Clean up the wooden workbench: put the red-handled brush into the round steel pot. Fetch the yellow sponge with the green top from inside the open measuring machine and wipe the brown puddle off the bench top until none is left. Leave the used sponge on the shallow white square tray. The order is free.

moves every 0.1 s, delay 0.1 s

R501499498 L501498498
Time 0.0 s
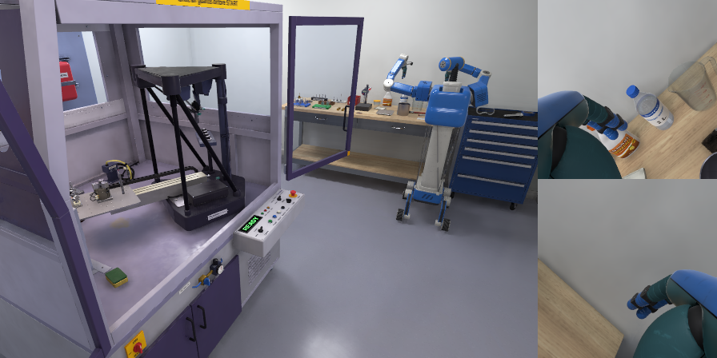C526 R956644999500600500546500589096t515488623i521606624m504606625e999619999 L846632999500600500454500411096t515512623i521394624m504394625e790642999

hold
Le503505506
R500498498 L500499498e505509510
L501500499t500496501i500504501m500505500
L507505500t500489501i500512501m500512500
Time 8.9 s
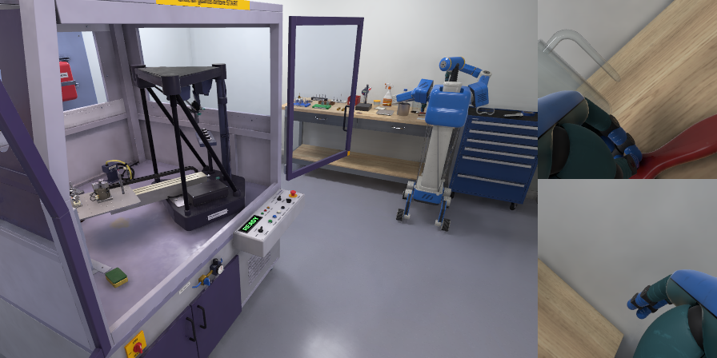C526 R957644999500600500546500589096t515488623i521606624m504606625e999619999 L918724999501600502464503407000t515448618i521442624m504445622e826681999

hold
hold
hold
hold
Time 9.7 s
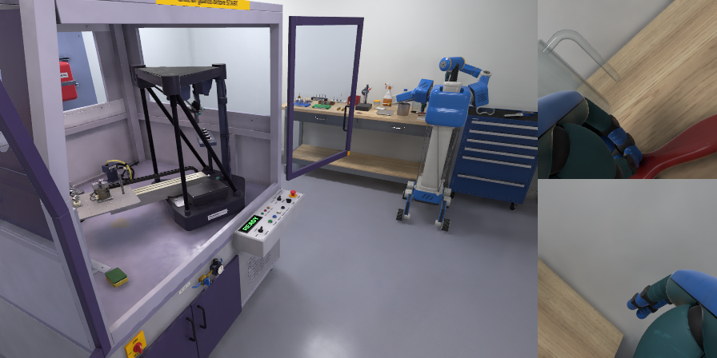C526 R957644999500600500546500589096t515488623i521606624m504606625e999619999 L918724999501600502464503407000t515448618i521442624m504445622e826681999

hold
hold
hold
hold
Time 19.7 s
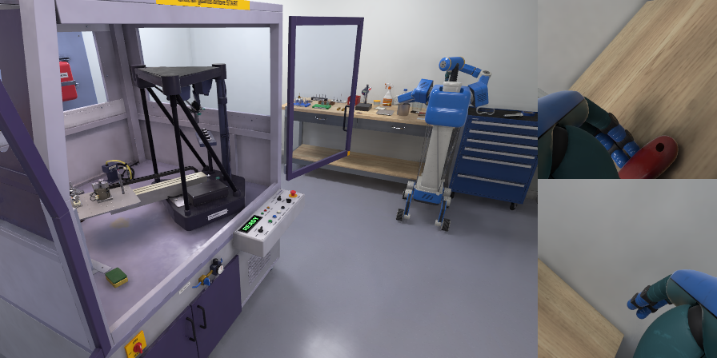C526 R957644999500600500546500589096t515488623i521606624m504606625e999619999 L929727999500600500440500420023t515474624i521435625m504436625e831684999

Lt503471490i499519494m501511496
hold
L501493499
L501482498e501490505
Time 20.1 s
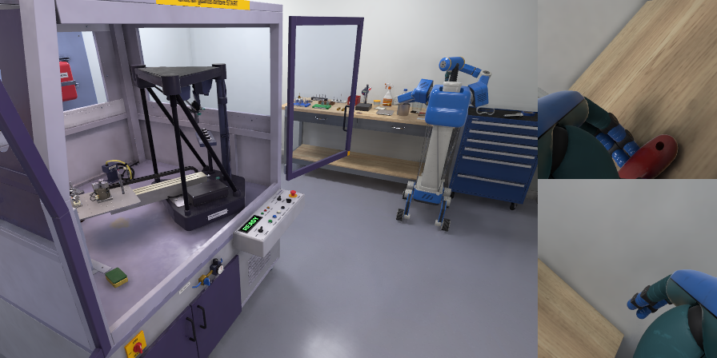C526 R957644999500600500546500589096t515488623i521606624m504606625e999619999 L929727999500600500440500420023t515473624i521435625m505436625e831684999

L500467498500500499500
L499455498
L496448499499499497500
L495444498498497495500
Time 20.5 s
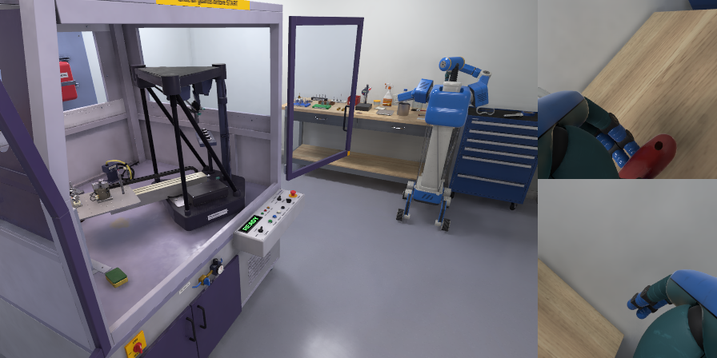C526 R957644999500600499546500589096t515488623i521606624m504606625e999619999 L929714999501600500440501420023t515473624i521435625m505436626e830676999

L490443499497496492500
L486440498496495490500
L482441499495494488500
L481441499494493486500e477478493
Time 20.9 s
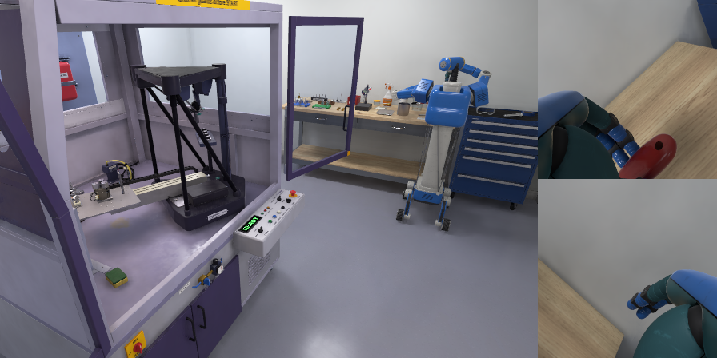C526 R957644999500600499546501589096t515488623i521606624m504606625e999619999 L925691999514599496446504416023t515473624i521435625m505436626e824668999

L480444499494493485500
L478445499493493484500
L475451498493492484500
L472456498493492483500
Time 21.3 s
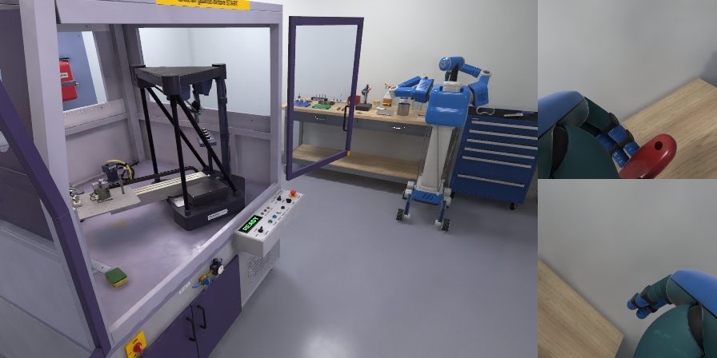C526 R956644999500600499546500589096t515488623i521606624m504606625e999619999 L917669999535593489455507411023t515473624i521435625m505436626e813661999

L469464498493492483500
L466472498493492483500
L463481497493491483500
L460488496493492484500
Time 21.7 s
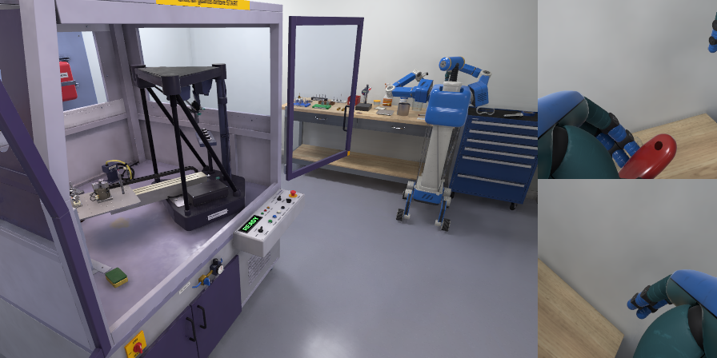C526 R957644999500600499546500589096t515488623i521606624m504606625e999619999 L905656999557581486468507406023t515473624i521435625m505436626e800662999

L458493496493492484500
L458497497494492484500
L461501497494493485500
L466501496495494487500
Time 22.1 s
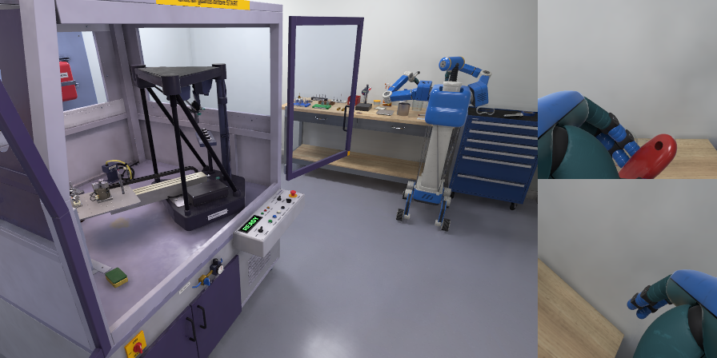C526 R956644999500600499546500589096t515488623i521606624m504606625e999619999 L889653999576564487480504402022t515473624i521435625m505436626e793678999

L473500496496495490500
L481500496497496493500
L488500497498498496500
hold
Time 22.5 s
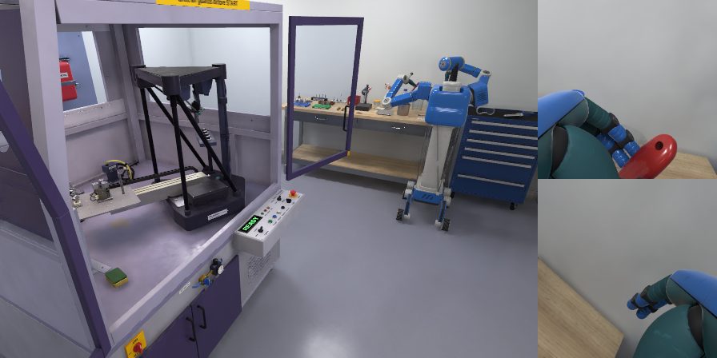C526 R956644999500600499546500589096t515488623i521606624m504606625e999619999 L879653999585552489487501401022t515473624i521435625m505436626e793687999

hold
L501498498500500500500
hold
L500500498
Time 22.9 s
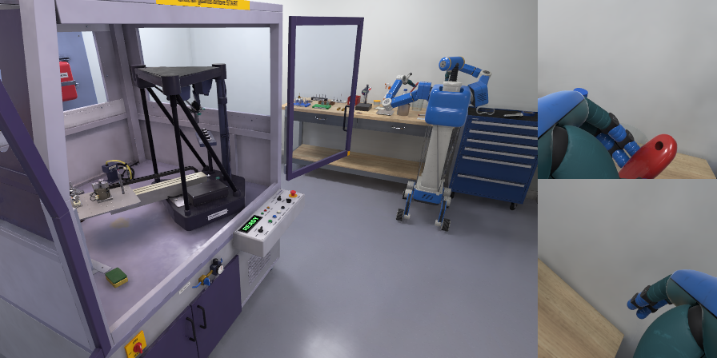C526 R957644999500600499546500589096t515488623i521606624m504606625e999619999 L878653999585552489487500401022t515473624i521435625m505436626e793687999

L499508499
L499519499
L498532499499500500500
L496541499
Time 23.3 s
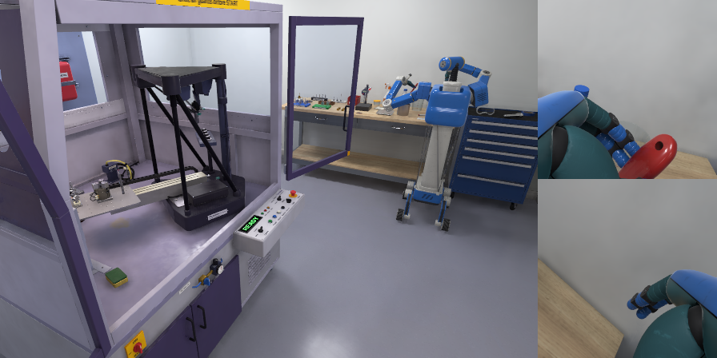C526 R957644999500600499546500589096t515488623i521606624m504606625e999619999 L878659999585552489487500401022t515473624i521435625m505436626e794692999

L496542499499499501500
L497538499
L498530499500500502500
L499526499500500503500
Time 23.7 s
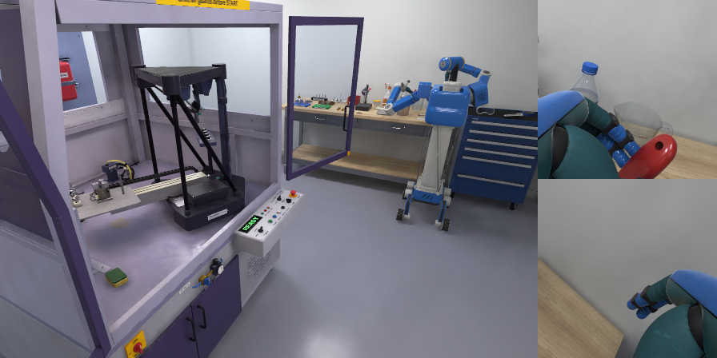C526 R956644999500600499546500589096t515488623i521606624m504606625e999619999 L876675999585552489488499401022t515473624i521435625m505436626e796700999

L500522499500500503500
L500521499500500503500
L500519499501500504500t504471489i499518493
L500516499501500504500
